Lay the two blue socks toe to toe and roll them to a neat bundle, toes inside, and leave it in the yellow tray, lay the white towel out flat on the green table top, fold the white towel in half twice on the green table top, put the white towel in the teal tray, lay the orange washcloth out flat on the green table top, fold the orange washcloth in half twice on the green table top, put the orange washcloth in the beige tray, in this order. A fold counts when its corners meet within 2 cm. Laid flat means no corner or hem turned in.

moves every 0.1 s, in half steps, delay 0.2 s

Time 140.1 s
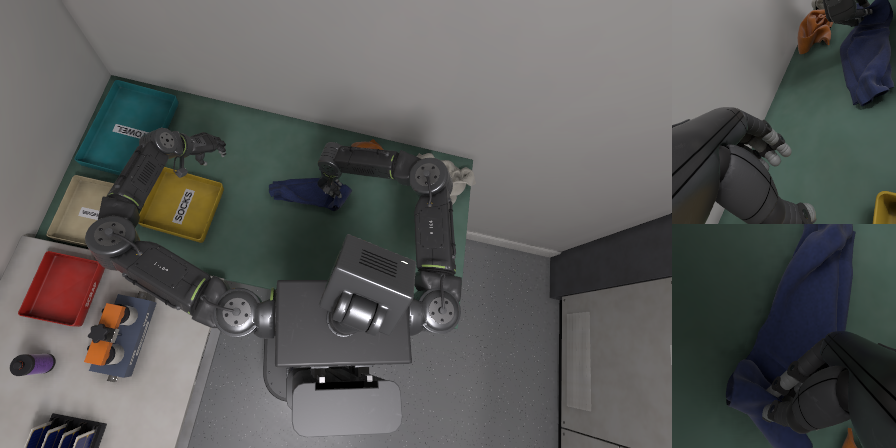C571 R531786367562573470434569531001t513530606i519544606m503543606r489538603l477540592e580702343 L435765384508600505417509445045t513490604i518432605m503432605r490432602l477430592e403705300

R475522508490490477500
hold
hold
hold
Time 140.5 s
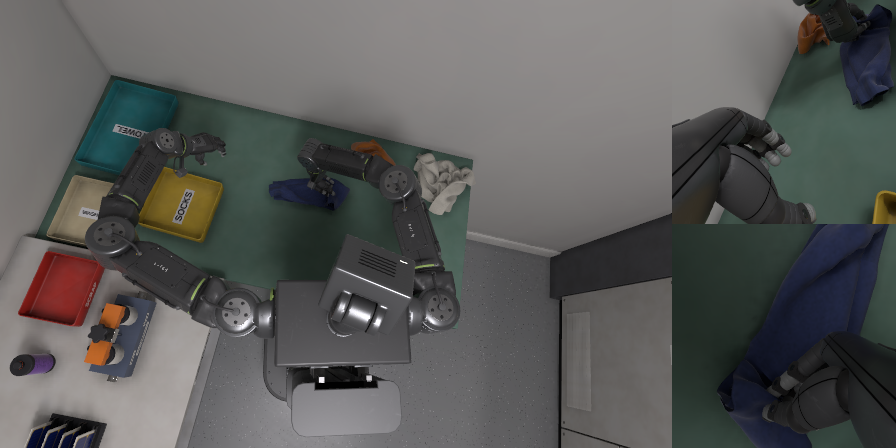C571 R526789369575559470445581521000t513530606i519544606m503542606r489538603l477540592e564711342 L435765384508600505417509445045t513490604i518432605m503432605r490432602l477430592e403705300

hold
hold
hold
hold
R503498497
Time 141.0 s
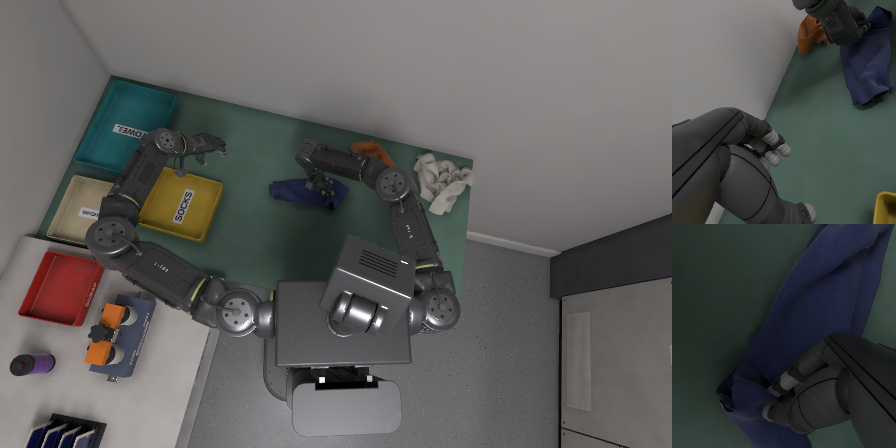C571 R526790370576558470446581521000t513530606i519544606m503542606r489538603l477540592e562713342 L435765384508600505417509445045t513490604i518432605m503432605r490432602l477430592e403705300

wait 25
R494500500501496504500
R483502502502492509500
R476504502505488512500e497516497
R474504504506488513500
R481502503505492512500
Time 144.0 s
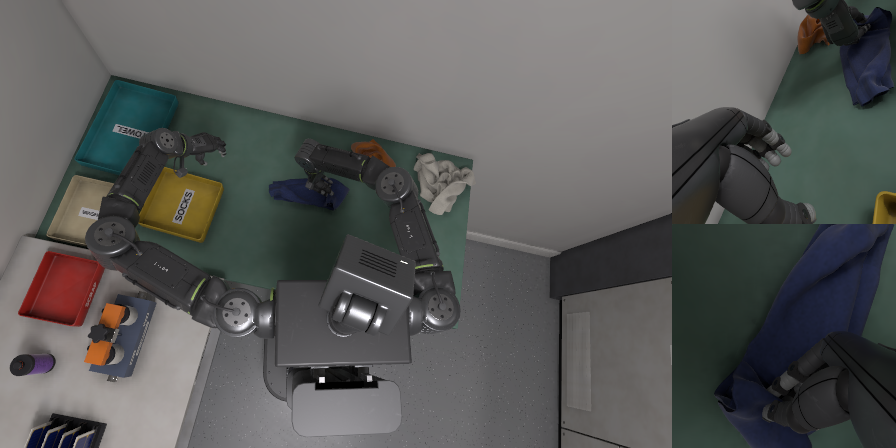C571 R525790370575560472444580520000t514530606i519544606m503542606r489538603l477540592e562713342 L435765384508600505417509445045t513490604i518432605m503432605r490432602l477430592e403705300

hold
hold
hold
hold
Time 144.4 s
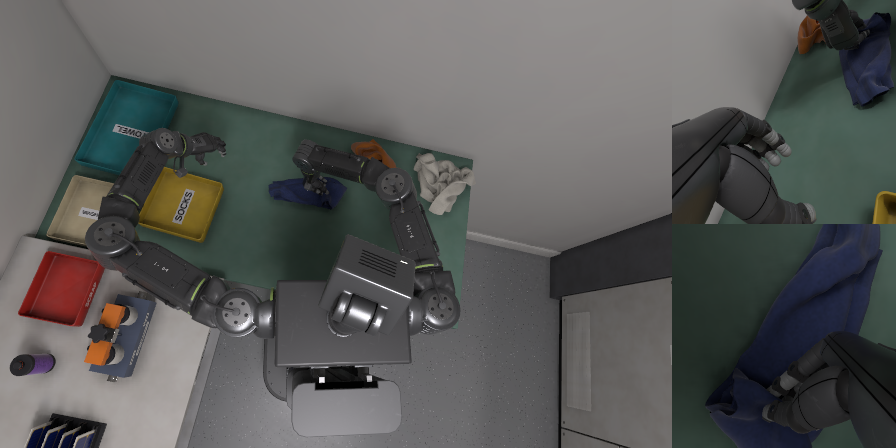C571 R521791371573565477438576519000t514530606i519544606m503542606r489538603l477540592e562715341 L435765384508600505417509445045t513490604i518432605m503432605r490432602l477430592e403705300

R502496496t501518493i498491496m501495497r500501500l500501500
R500496497t500509496i498498498m500501498r500507500l499505500e499512498
R499492498t499498498i499508500m500509499r500511500l499512500
R496492498t499494499i499510500m500510499r500513500l500511500
R490488501501500507500t499493500i499508499m500509500r500510500l500509500e504510499
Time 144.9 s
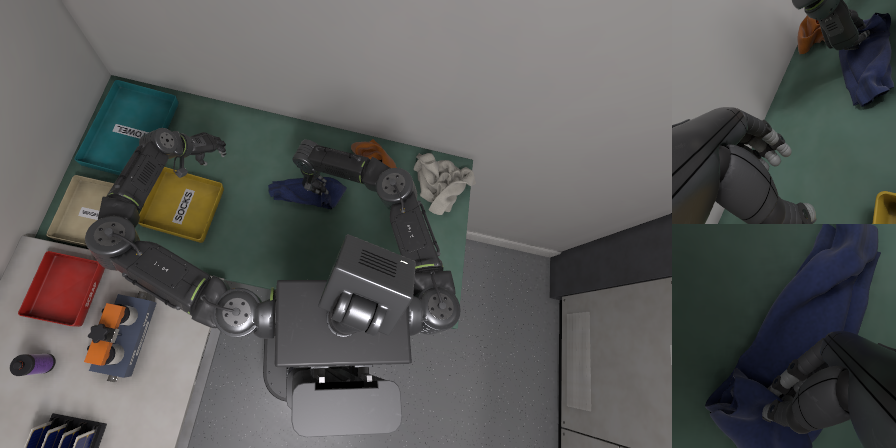C571 R521790371572565478438576519001t514531605i519545606m503544606r489540602l477541592e562715341 L435765384508600505417509445045t513490604i518432605m503432605r490432602l477430592e403705300

R484484503505500515500i499504499l500506500
R481478506507500520500t500499500i500500499m500501500l501504500
R481472506508500525500i500499500e531500505
R489468502509500532500
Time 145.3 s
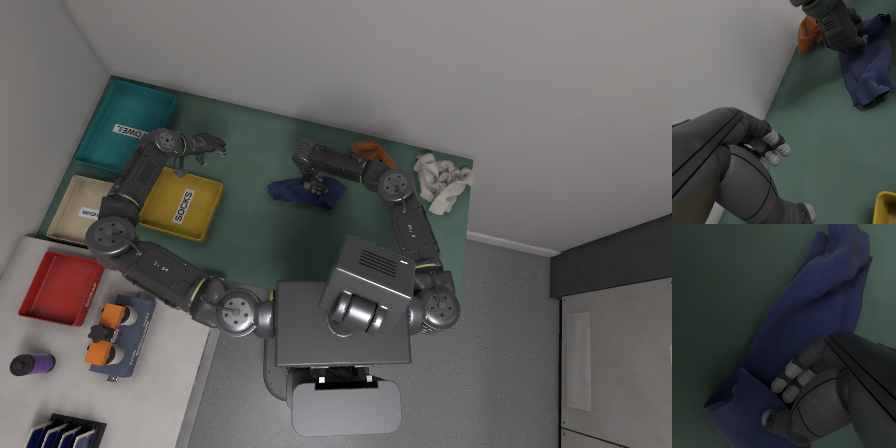C571 R519789371570568478435574520017t512525604i517554605m503554605r489553602l476554592e563716342 L435765384508600505417509445045t513490604i518432605m503432605r490432602l477430592e403705300

R499464498511498538500
R510462494514498544500
R516460491514498546500
R521464490513498549500
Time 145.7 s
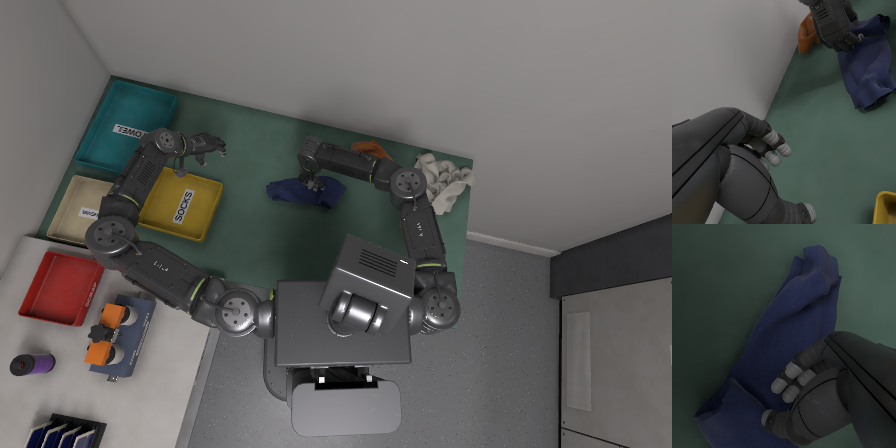C571 R516785372559579482425561523016t513525604i518553605m503554605r489554602l477556592e571715343 L435765384508600505417509445045t513490604i518432605m503432605r490432602l477430592e403705300

R522468492513498549500
R525478489513498549500
R526484491513500549500
R531492490512500551500
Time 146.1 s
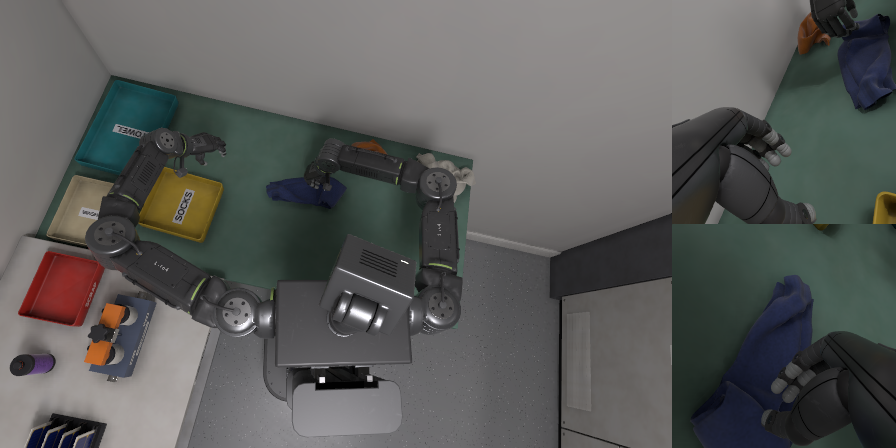C571 R518780372537592490411538526016t513525604i517553605m503554605r489554602l477556592e589714342 L435765384508600505417509445045t513490604i518432605m503432605r490432602l477430592e403705300

R535494488513498552500e598532458
R539496487513498552500
R542498488515498551500
R545500485513498549500
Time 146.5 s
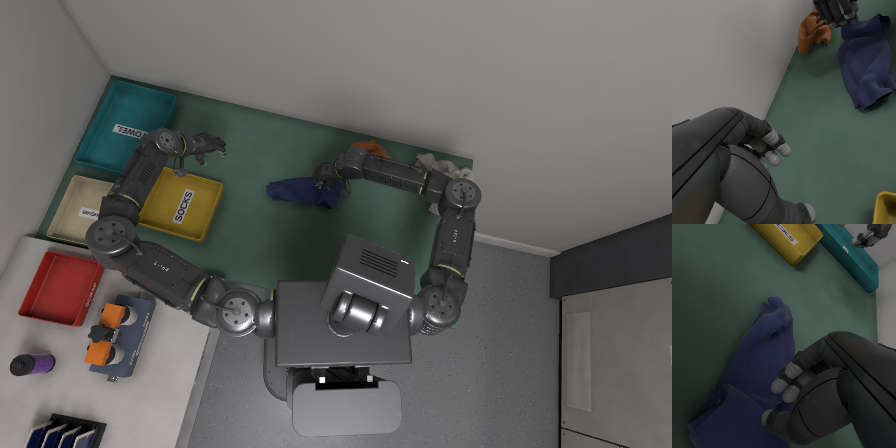C571 R521779371510599497404510527016t513525604i517553605m503554605r489554602l477556592e606718336 L435765384508600505417509445045t513490604i518432605m503432605r490432602l477430592e403705300

R545502485512498548500
R535502488509500535500
R523502493
hold
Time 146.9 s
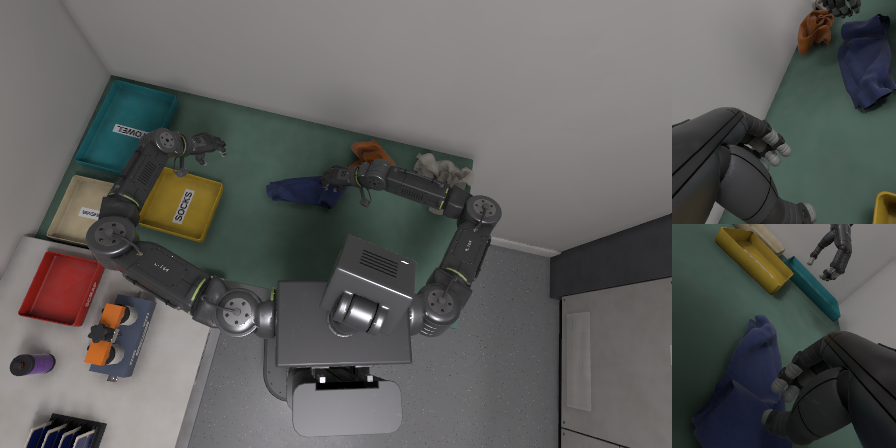C571 R526778369483598505405482525016t513525604i517553605m503554605r489554602l477556592e620724327 L435765384508600505417509445045t513490604i518432605m503432605r490432602l477430592e403705300

hold
hold
hold
R510504497504508507500t500496500i500504500m500503500r500503500l500503500
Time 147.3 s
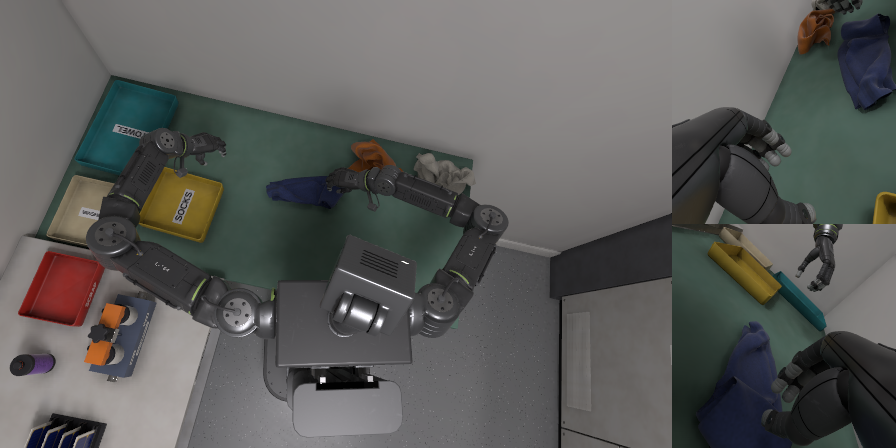C571 R529779368474596507407473525016t513525604i517553605m503554605r489554602l477556592e624726323 L435765384508600505417509445045t513490604i518432605m503432605r490432602l477430592e403705300

R520510496505516515500t500491500i500509500m500509500r500509500l500509500
R525516495507522520500t500490500i500510500m500510500r500510500l500510500
R526518493508524522500m500508500
R520522493508524522500t500496500
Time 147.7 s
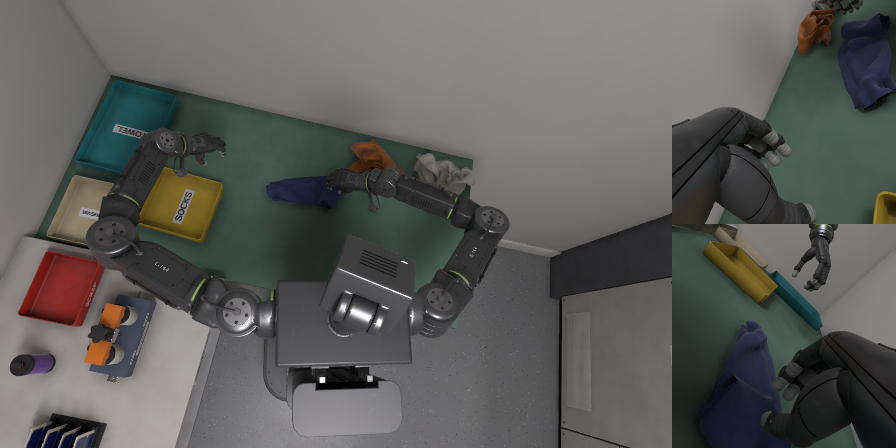C571 R530779368472595509409470528023t512522604i518557605m503557605r489557602l477559592e626727321 L435765384508600505417509445045t513490604i518432605m503432605r490432602l477430592e403705300

R515524493508522522500
R508526493506516516500i500501500
R505530496
R502532499
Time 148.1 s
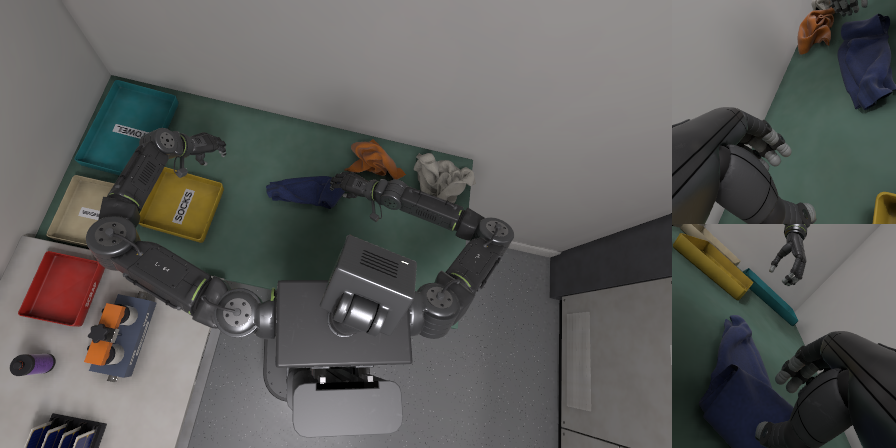C571 R533782368463591518417458538037t512514604i518564605m503565605r489565602l477566592e630732315 L435765384508600505417509445045t513490604i518432605m503432605r490432602l477430592e403705300

R498536501
R494540500
R492540499
R493530498
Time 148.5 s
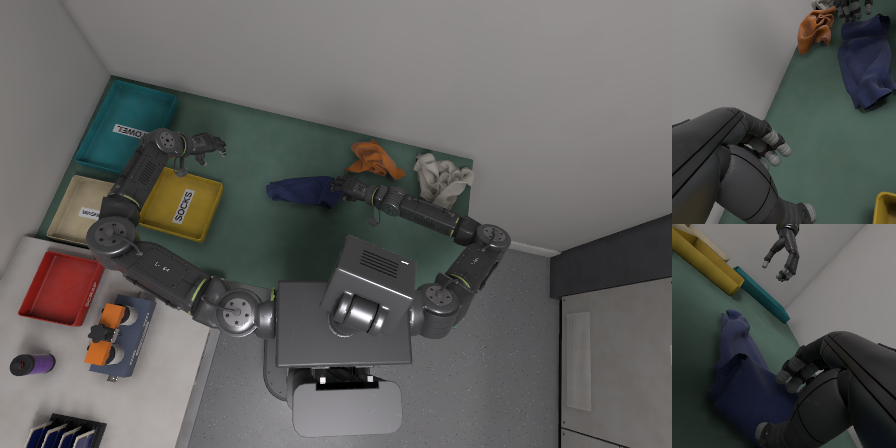C571 R533788368460589521421455540038t512514604i518565605m503565605r489565602l477566592e630736313 L435765384508600505417509445045t513490604i518432605m503432605r490432602l477430592e403705300

hold
hold
hold
hold
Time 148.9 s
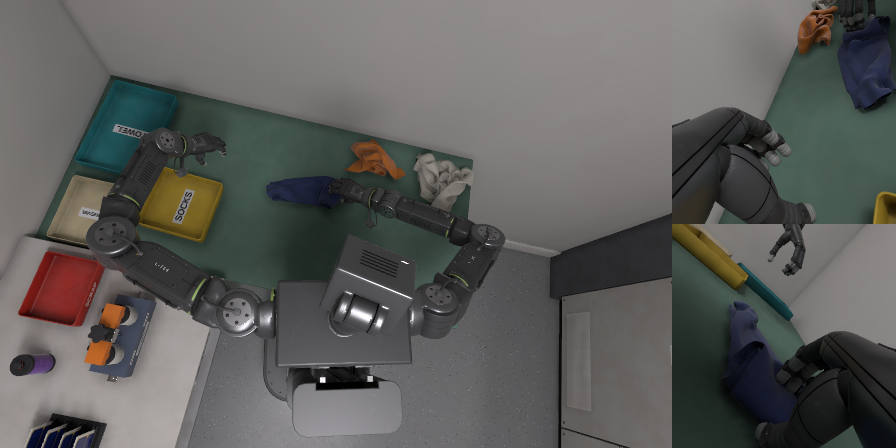C571 R532793368459589521421455540038t512514604i518565605m503565605r489565602l477566592e627738314 L435765384508600505417509445045t513490604i518432605m503432605r490432602l477430592e403705300

R499502498t500504500i500495500m500495500r500494500l500496500
R497500500499502498500
R497500500t500504500i500495500m500495500r500494500l500496500
R497498500497500497500t500503500i500495500m500495500r500494500l500496500
R497498500t500503500i500495500m500495500r500494500l500496500
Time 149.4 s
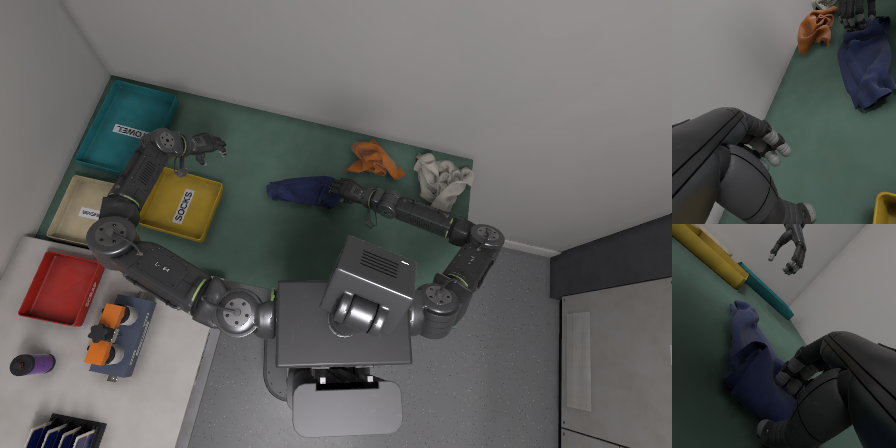C571 R532793369460589521421455541032t512517604i518561605m503561605r489560602l477563592e627739314 L435765384508600505417509445045t513490604i518432605m503432605r490432602l477430592e403705300

R497500500499500496500t500503500i500495500m500495500r500494500l500496500
R497500500t500503500i500495500m500495500r500494500l500495500
R497500500t500504500i500495500m500495500r500494500l500495500
Rt500504500i500495500m500494500r500494500l500495500
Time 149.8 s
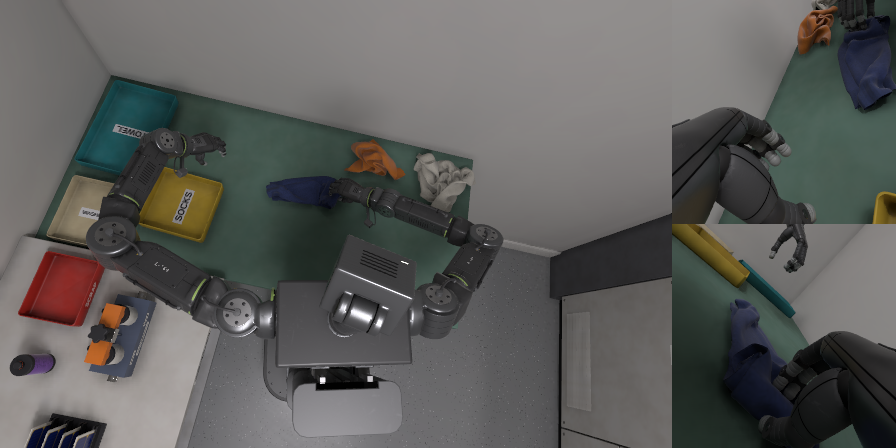C571 R531793369461590520420457541023t512520604i518556605m503556605r489553603l477559592e627739314 L435765384508600505417509445045t513490604i518432605m503432605r490432602l477430592e403705300

Rt500504500i500494500m500494500r500494499l500495500
Rt500505500i500494499m500494499r500494499l500495500
Rt500505500i500493499m500493499r500494500l500495500
Rt500506500i500493500r500495500l500494500
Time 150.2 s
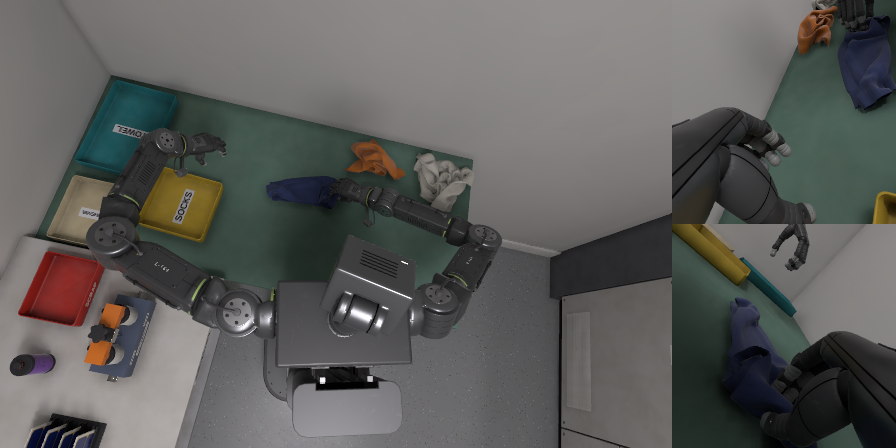C571 R531793369462590520420457541015t512523604i518551606m503551606r489546603l477553592e626740314 L435765384508600505417509445045t513490604i518432605m503432605r490432602l477430592e403705300

Rt500507500m500494500r501495500l500494500
Rt500508499i500492498m501494499l500494500
Rt500504499i500491497m501493499l500494500
Rt500508498i499494498m501497498
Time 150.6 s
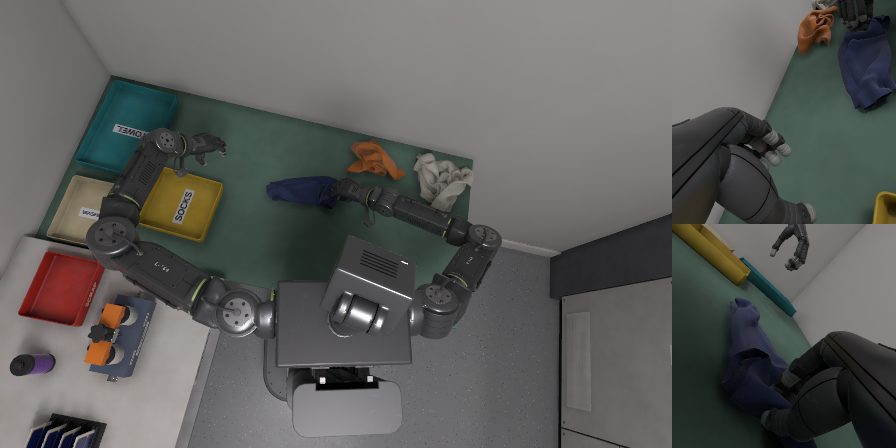C571 R531793369462590520420457541009t512525606i518547607m503546606r489540603l477546592e626740314 L435765384508600505417509445045t513490604i518432605m503432605r490432602l477430592e403705300

Rt501514497i499493498m500497498
R500500497499500498500t502520494i498490496m500496497
R505500496498498494500t502522492i499488495m500494497e499482511
R515496495493494485500
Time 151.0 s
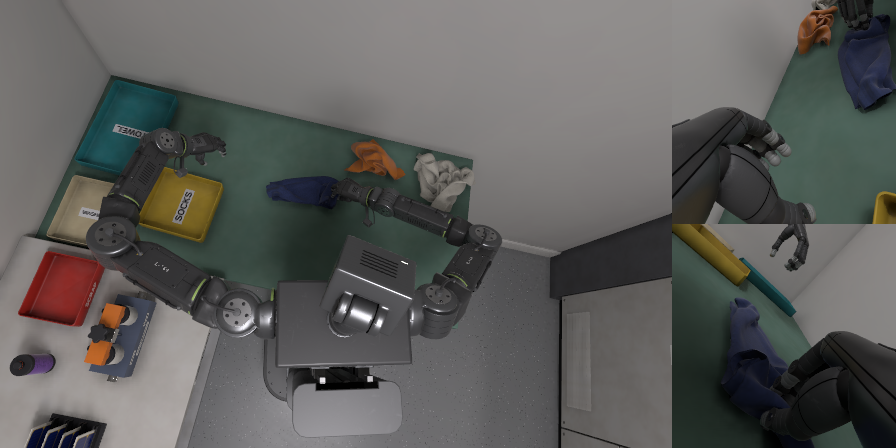C571 R531793369462590520420457541007t512525606i518545606m504544606r490539603l477540592e626740314 L435765384508600505417509445045t513490604i518432605m503432605r490432602l477430592e403705300

R523492493489492478500t502520493
R528490492487490472500
R526486493485488468500r500499499
R522484495485486468500
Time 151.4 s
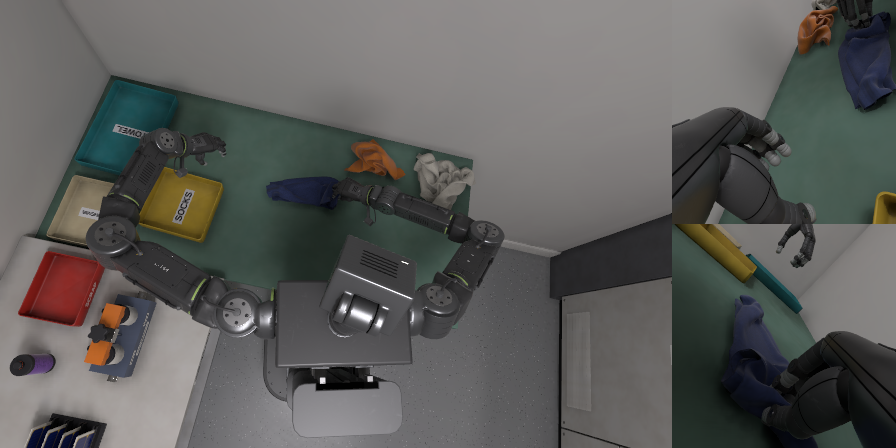C571 R532793369467593516416463541004t513528605i520545606m503544605r490539603l477540592e626735316 L435765384508600505417509445045t513490604i518432605m503432605r490432602l477430592e403705300

R515482495486486465500
R507480496486486462500
R502476499485488458500i497489496
R501476502486488456500
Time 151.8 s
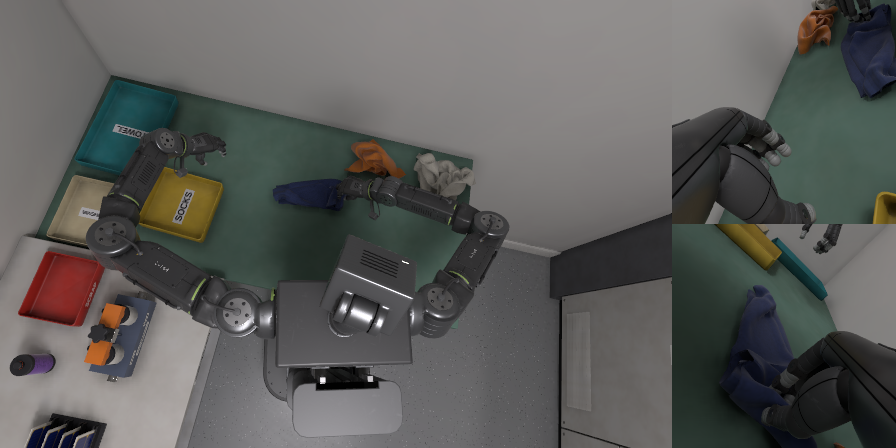C571 R537791368483598507409482537004t513527605i520544606m503543605r489539602l477540592e626728320 L435765384508600505417509445045t513490604i518432605m503432605r490432602l477430592e403705300

R501476502485488455500
R500478503486488456500
R496480501486488456500
R490482503489488457500
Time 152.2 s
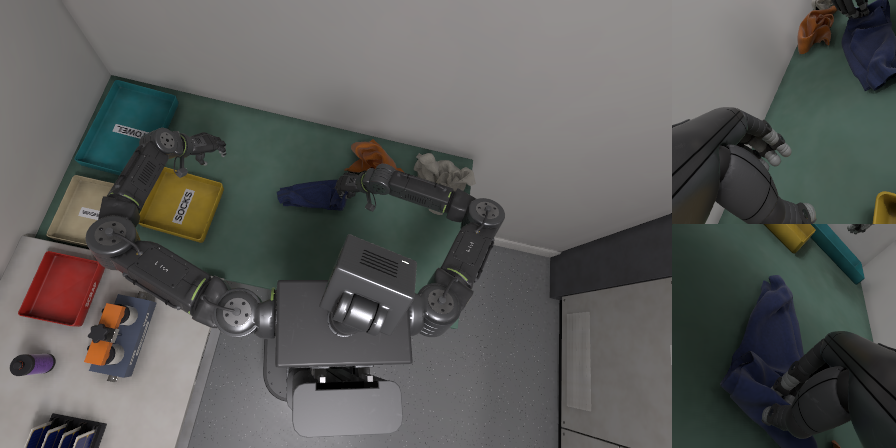C571 R538788368506600498405506531003t513528605i518545606m503543605r490539602l477540592e620723327 L435765384508600505417509445045t513490604i518432605m503432605r490432602l477430592e403705300

R480486504489488457500
R470488505490490458500
R463492506490490458500
R457494505492490460500e386474540
